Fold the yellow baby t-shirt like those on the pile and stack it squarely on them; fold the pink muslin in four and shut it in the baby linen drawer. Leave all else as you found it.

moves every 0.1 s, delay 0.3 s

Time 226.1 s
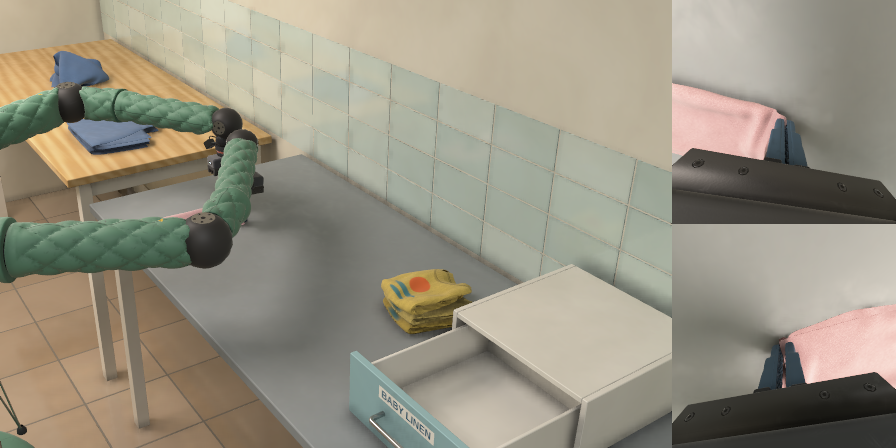C527 R435755753495600497416494447006e428703629 L425750779502600495584501554002e303692819

R497484499504500497500
R498487499503500497500
R498492500502500498500
hold
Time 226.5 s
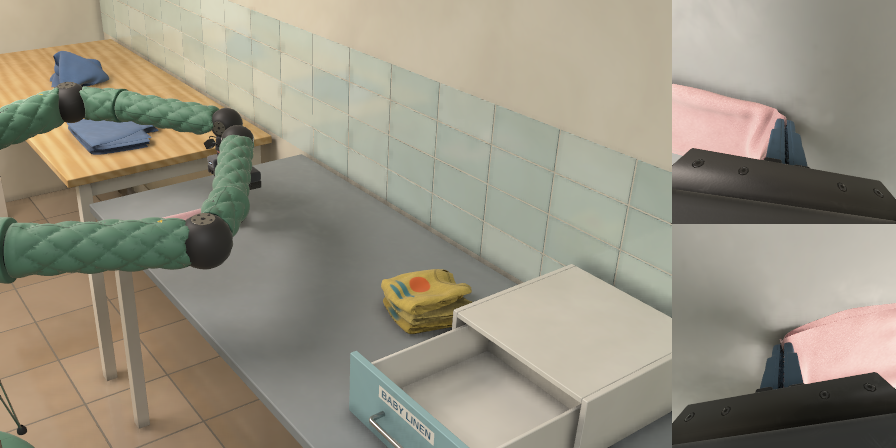C527 R434751753499600502415500447003e429702626 L425750779502600495584501554002e303692819

hold
hold
R496494498501500499500 L496492498501500498500
R493490496502500498500 L494485497502500496500
R491487495503500497500 L492480496502500495500
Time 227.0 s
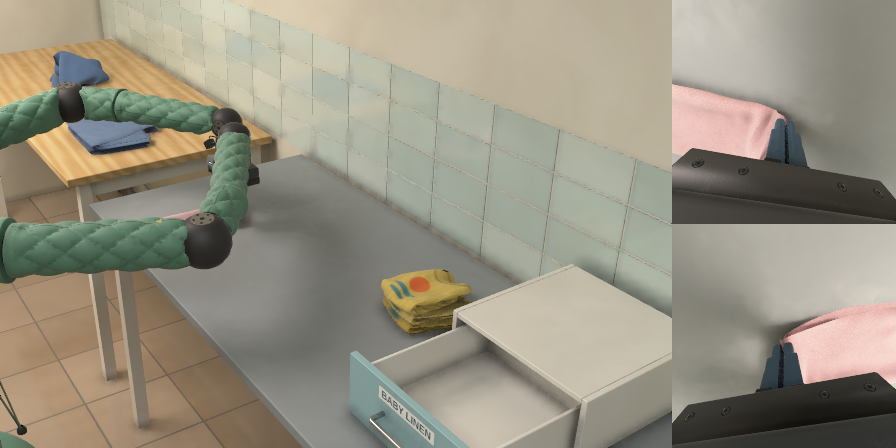C527 R434748753501600505416503447003e429701624 L425750779502600495584501554002e303692820

R491487495503500497500 L490480494502501495500
R490487494503500497500 L489479493502501495500
R488488494504499497500e500496494 L488479493503500495500
R486489493504499496500e500497491 L485481492503500494500e491491505
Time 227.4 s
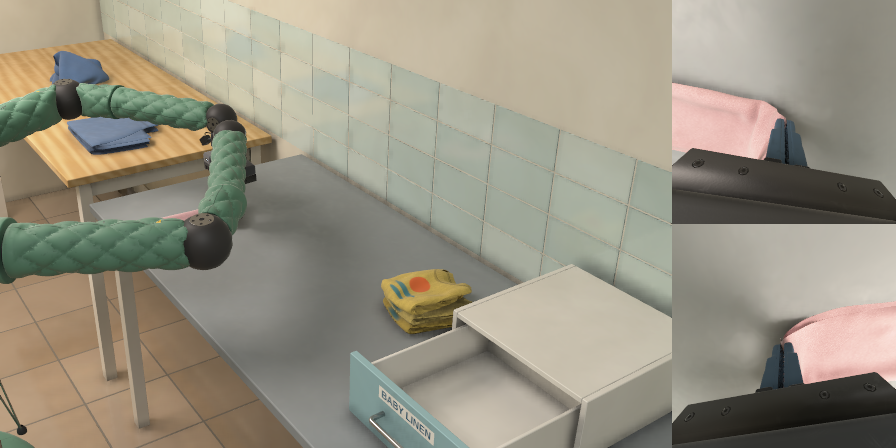C527 R432746752503600507416507447003e429700621 L423745778506600497584496554002e300689821

R486489491504500495500 L483483490503500494500
R484488490504500495500 L480483489503500493500
R482490489504500494500 L477485486504500493500
R481491489504500493500 L475486485504500493500
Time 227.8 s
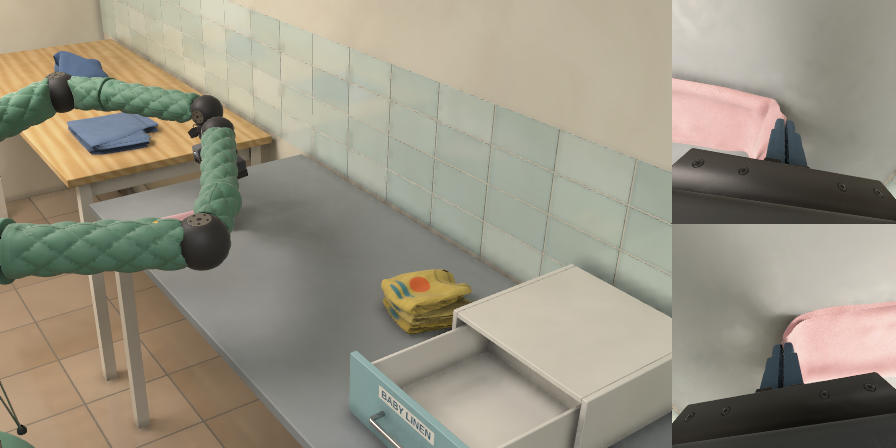C527 R427741749508599513417514447003e429697616 L418737774514599501584487553002e294685824

R480492488504500493500 L473487483504500493500e485493507
R480493488504500494500 L471490483505500493500
R479495487504500494500 L470493482505500493500
R479499488505500493500e499499490 L471498482505500492500
